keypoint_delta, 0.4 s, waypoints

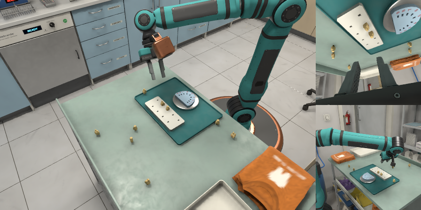R -2 567 708, 22 76 -60, 94 1 35, 33. Camera 732, -1 72 69, 100 1 0

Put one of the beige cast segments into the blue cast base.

R486625479562471484548470509
